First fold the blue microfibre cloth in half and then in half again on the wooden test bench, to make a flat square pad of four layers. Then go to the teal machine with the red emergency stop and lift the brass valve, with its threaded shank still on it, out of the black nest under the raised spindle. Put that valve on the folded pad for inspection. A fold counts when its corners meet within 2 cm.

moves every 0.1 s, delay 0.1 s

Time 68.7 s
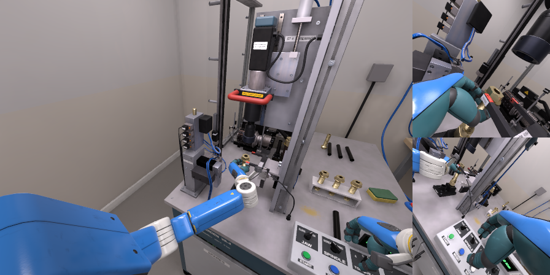C530 R591607300499600500530500596050t515515624i521579625m504579625e627572205 L543622402560526576578500438017t513470624i522439625m505437625e462617312 E532530

hold
L498496498
L499496497
hold
hold
hold
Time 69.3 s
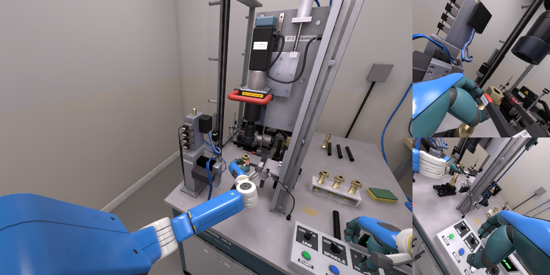C530 R591607300499600500530500596050t515515624i521579625m504579625e627572205 L544622402560526576578500438017t513470624i522439625m505437625e462617312 E532530

hold
L496496497
L494496495500498500500
L490497492500496500500
L487497489500495499500
L484496486501496499500
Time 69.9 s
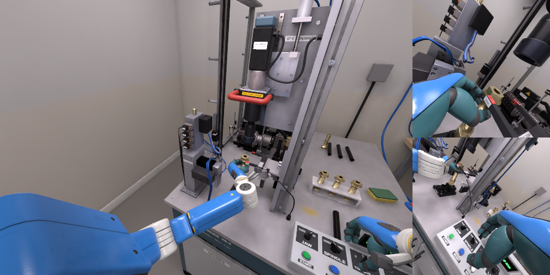C530 R591607300499600500530501596050t515515624i521579625m504579625e627572205 L542622401558526577580500440017t513470624i522439625m505437625e461618311 E532530

L482495482501496500500
L481493475e485508491
L480491470500498500500e481509489
L480490466e479509486
L480490465e479509484
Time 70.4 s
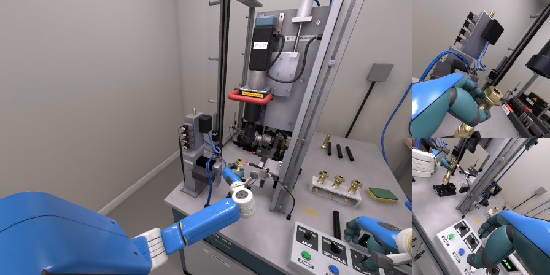C530 R591607300499600500530501596050t515515624i521579625m504579625e627572205 L533620391554526580583500444017t513470624i522439625m505437625e454622305 E532530

L481489464e479508484
L483488465500502500500
L490485466501504500500
L497483468501507500500
L505480469500509500500
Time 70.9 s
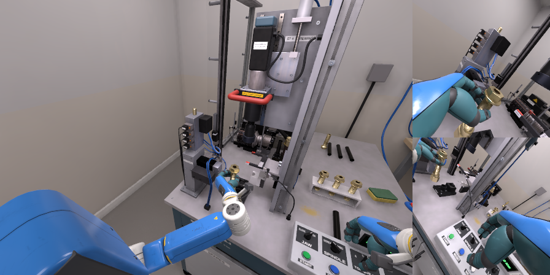C530 R591607300499600500530500596050t515515624i521579625m504579625e627572205 L525616375556526579582500443017t513470624i522439625m505437625e444626298 E532530

L510478470500511500500e492499500
L512478472500512500500e494498503
L511479474501511499500t507469487m500515493e495498503
L507483480501509499500
L504487486500506500500
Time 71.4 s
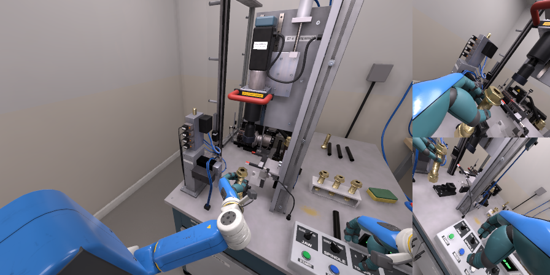C530 R591607300499600500530501596050t515515624i521579625m504579625e627572205 L530607360569526568571500429017t513470624i522439625m505437625e440626297 E532530

L501493492
hold
hold
L499497499
L499497499
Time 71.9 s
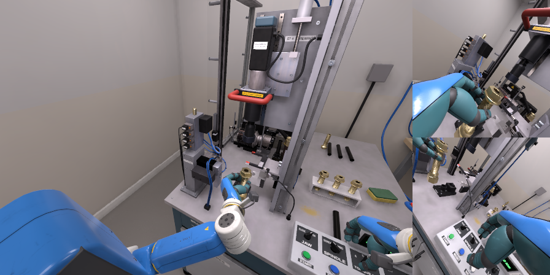C530 R591607300499600500530500596050t515515624i521579625m504579625e627572205 L532604357572526564567500426017t514470624i522439625m505438625e440626297 E532530

hold
hold
L499498499
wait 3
Le499497504
L499497498e494488520
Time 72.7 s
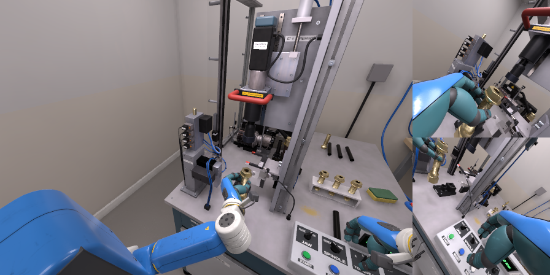C530 R591607300499600500530500596050t515515624i521579625m504579625e627572205 L532604357572526564567500426017t514470624i522439625m505438625e440626297 E532530

Le490476537
Le490467546
Le492463546
Le495461543
Le499460539
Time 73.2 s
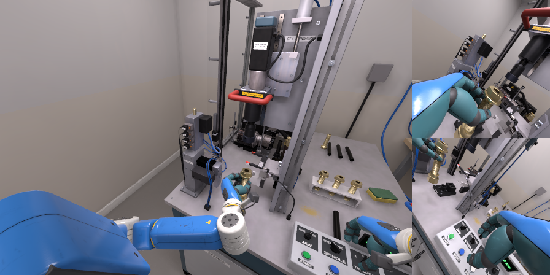C530 R591607300499600500530500596050t515515624i521579625m504579625e627572205 L532604357572526564567500426017t514470624i522439625m505438625e436615313 E532530

Le502459536
Le505458534
L499497499e506464527
L499497499500500500500e504478515
L499497499
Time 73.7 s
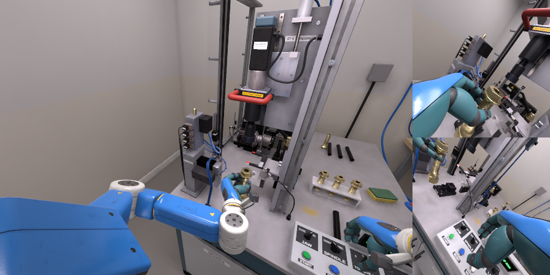C530 R591607300499600500530500596050t515515624i521579625m504579625e627572205 L532604357572526565567500426017t514470624i522439625m505438625e437595330 E532530

hold
hold
hold
hold
E489501
E464503
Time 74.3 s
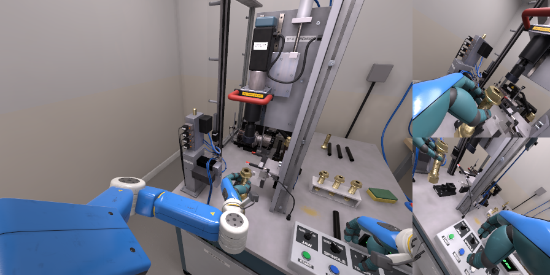C530 R591607300499600500530500596050t515515624i521579625m504579625e627572205 L532604357572526564567500426017t514470624i522439625m505438625e437594331 E532530

E432506
E404508
Lt505469487 E393509
E400509
E427507
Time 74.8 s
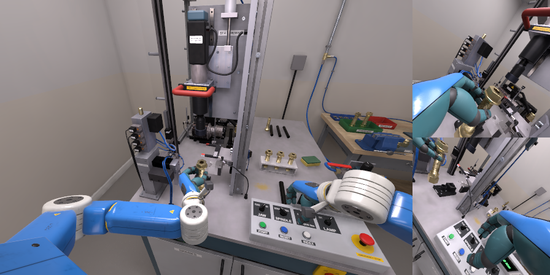C532 R559606328500600500494500600050t515515624i521579625m504579625e626571252 L485604361545526585589500454017t514470624i522439625m505438625e405593303 E512532

hold
hold
hold
hold
hold
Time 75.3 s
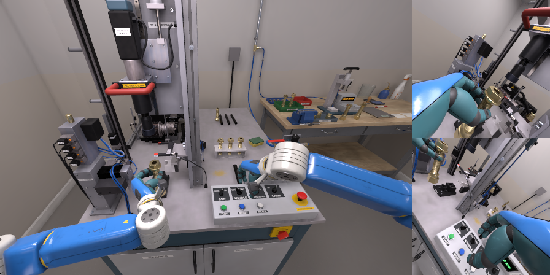C533 R532606341500600499469500595050t515515624i521579625m504579625e616571284 L451603354522526594597500477017t513470624i522439625m505438625e389592278 E497533

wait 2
B500499499
B501495497
B503489494
B504482490
B505476486
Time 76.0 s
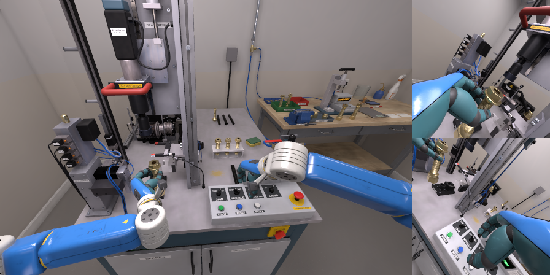C533 R533606341500600500469500595050t515515624i521579625m504579625e617571285 L452603354522526594597499477017t513470624i522439625m505438625e390592278 E497533

B507470482
B508464479
B509459476
B510455473
B511450470
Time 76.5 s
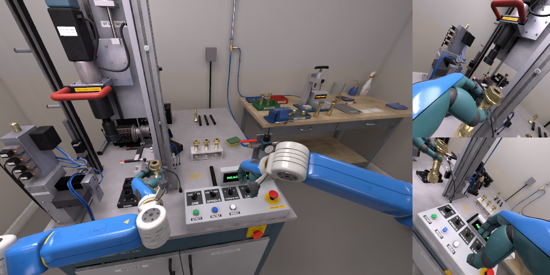C533 R533606341500600499469501595050t515515624i521579625m504579625e615570284 L452603354522526594597500477017t513470624i522439625m505438625e387593276 E497533

B511445468
B512442466
B513438464
B513436462
B513433461
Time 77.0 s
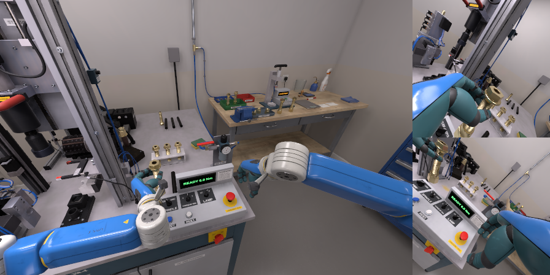C533 R533606341500600499469501595050t515515624i521579625m504579625e613571284 L452603354522526594597499477017t513470624i522439625m505438625e386593275 E497533

B514431460
B514429458
B514427457
B514427457
B514428458
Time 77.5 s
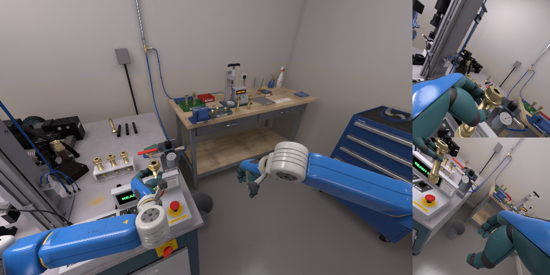C533 R532606340500600499469501595050t515515624i521579625m504579625e612571284 L452603354522526594597499477017t513470624i522439625m505438625e385592275 E497533

B514429458
B514431459
B514432460
B513433461
B513436462
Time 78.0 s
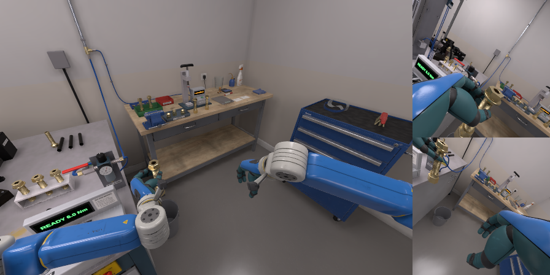C533 R532606340500600499469500595050t515515624i521579625m504579625e611571284 L451603354522526594597500477017t513470624i522439625m505438625e384592275 E497533

B512440465
B512443467
B511448469
B510453472
B509457475
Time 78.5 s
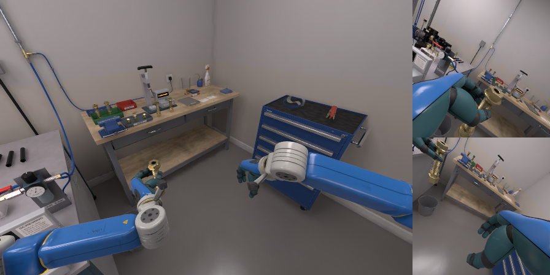C533 R531606340499600499469500595050t515515624i521579625m504579625e611571284 L451603354522526594597500477017t513470624i522439625m505438625e384592275 E497533

B508463478
B507469481
B506473484
B504480488
B503486492
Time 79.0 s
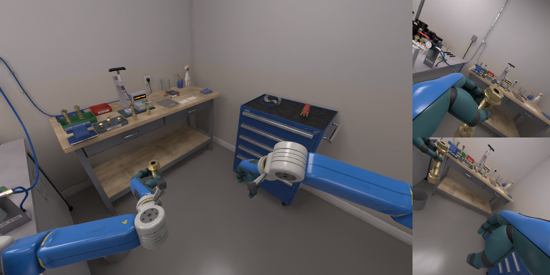C533 R531606340499600499469500595050t515515624i521579625m504579625e613571284 L450603354522526594597500477017t513470624i522439625m505438625e385592277 E497533

B502492495
hold
hold
hold
hold
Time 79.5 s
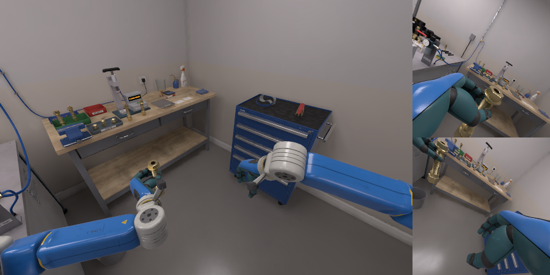C533 R531606341500600499469500595050t515515624i521579625m504579625e615571284 L451603354522526594597500477017t513470624i522439625m505438625e388592277 E497533

hold
hold
hold
B502499500
B505500500
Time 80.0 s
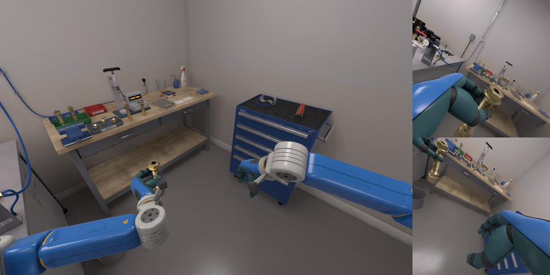C533 R532606341500600499469500595050t515515624i521579625m504579625e616571284 L451603354522526594597500477017t513470624i522439625m505438625e388592278 E497533

B509501499
B513501499
B516500499
B519501499
B523501499
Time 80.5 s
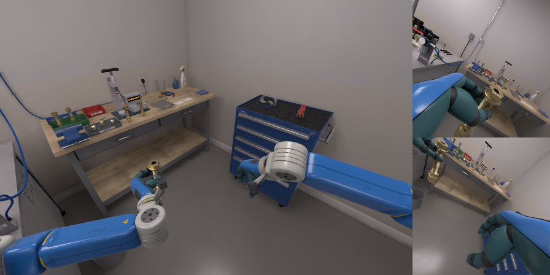C533 R532606341500600499469500595050t515515624i521579625m504579625e616571283 L451603354522526594597500477017t513470624i522439625m505438625e389592277 E497533

B527501499
B530501499
B533502499
B536502499
B539502499
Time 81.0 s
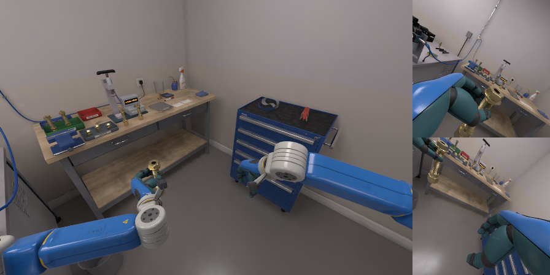C533 R532606341500600499469500595050t515515624i521579625m504579625e616571282 L451603354522526594597500477017t513470624i522439625m505438625e389592276 E497533

B543502498
B545502498
B549502498
B551502498
B554503498
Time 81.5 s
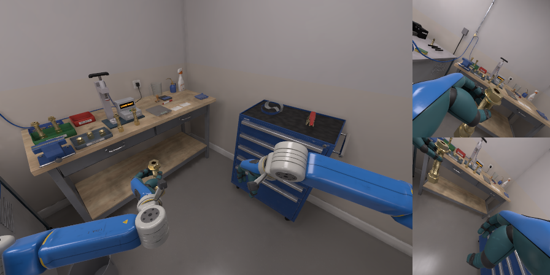C533 R532606341500600500469500595050t515515624i521579625m504579625e616571282 L451603354522526594597500477017t513470624i522439625m505438625e389592275 E497533

B556503498
B559503498
B560502497
B562502497
B566503498
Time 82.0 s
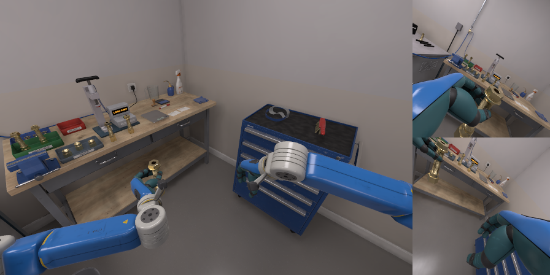C533 R532606341500600499469500595050t515515624i521579625m504579625e616571281 L451603354522526594597500477017t513470624i522439625m505438625e389592274 E497533

B566503498
B568503497
B570503497
B571504497
B573503497
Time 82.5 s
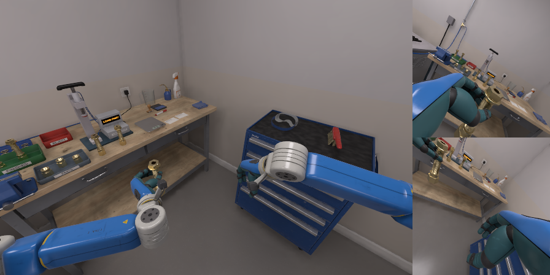C533 R532606341500600499469500595050t515515624i521579625m504579625e616571280 L451603354522526594597500477017t513470624i522439625m505438625e389592274 E497533

B574503497
B574503497
B575504497
B576504497
B576503497
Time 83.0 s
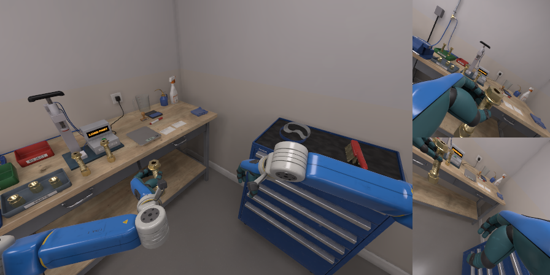C533 R532606341500600499469500595050t515515624i521579625m504579625e616571280 L451603354522526594597500477017t513470624i522439625m505438625e389592274 E497533

B576503497
B576503497
B576503497
B577503497
B576504497
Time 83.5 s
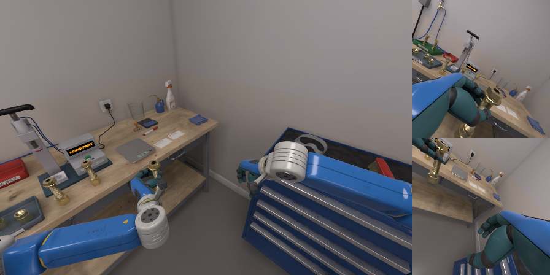C533 R532606341500600499469500595050t515515624i521579625m504579625e616571280 L451603354522526594597500477017t513470624i522439625m505438625e389592274 E497533

B575504497
B575504497
B574503497
B573503497
B571503497
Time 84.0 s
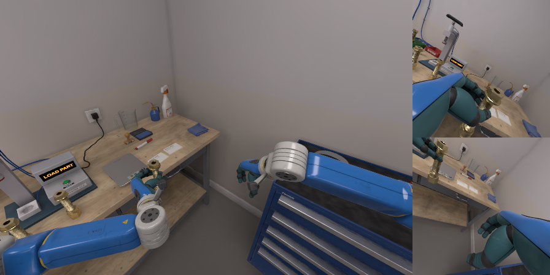C533 R532606341500600499469500595050t515515624i521579625m504579625e617571280 L451603354522526594597500477017t513470624i522439625m505438625e389592274 E497533

B570503497
B569503497
B567503498
B564503498
B563503497
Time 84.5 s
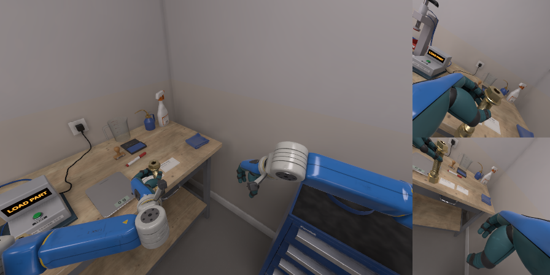C533 R532606340500600499469501595050t515515624i521579625m504579625e616571280 L451603354522526594597500477017t513470624i522439625m505438625e389592274 E497533

B561503497
B558503498
B556502498
B554502498
B551502498
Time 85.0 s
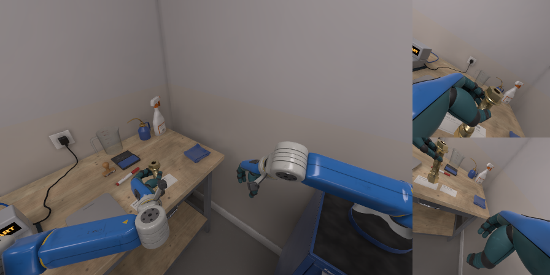C533 R532606340500600499469501595050t515515624i521579625m504579625e616571281 L451603354522526594597500477017t513470624i522439625m505438625e389592275 E497533

B549503498
B545502498
B543502498
B540502499
B536502499
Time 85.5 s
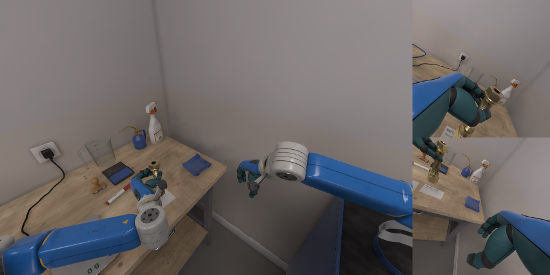C533 R532606340500600499469501595050t515515624i521579625m504579625e616571282 L451603354522526594597500477017t513470624i522439625m505438625e389592275 E497533

B533501498
B530501499
B526501499
B523501499
B520501499
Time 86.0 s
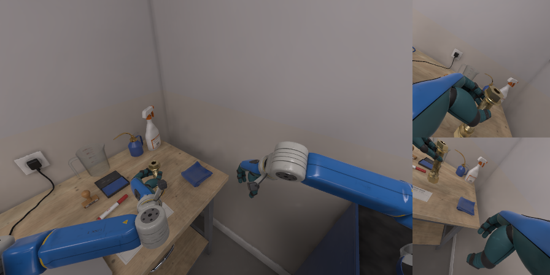C533 R532606340500600499469501595050t515515624i521579625m504579625e616571282 L451603354522526594597500477017t513470624i522439625m505438625e389592276 E497533

B516501499
B513501500
B509500500
B506500500
hold
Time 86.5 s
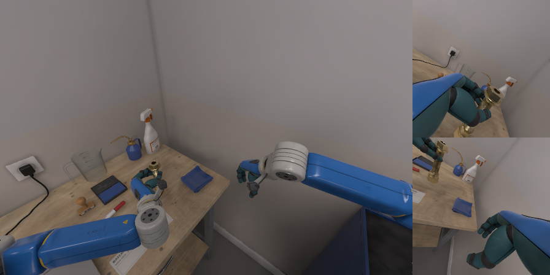C533 R532606340500600499469501595050t515515624i521579625m504579625e616571283 L451603354522526594597500477017t513470624i522439625m505438625e389592277 E497533

hold
hold
hold
hold
hold
R500501499 L500500498
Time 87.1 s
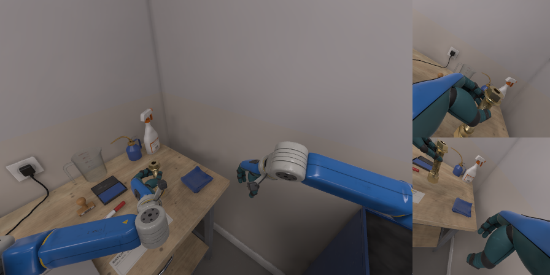C533 R532606341500600499469500595050t515515624i521579625m504579625e616571284 L451603354522526594597500477017t513470624i522439625m505438625e389592278 E497533

R500507498e499509501 L500506498t507469488i499517494e500509500
R500516497e499518501 L500515498e500517501
R500523498e500525500 L500522498e500524501
R500525499e499526500 L500524499e500525500
R500525499e499526500 L500524498e501525499
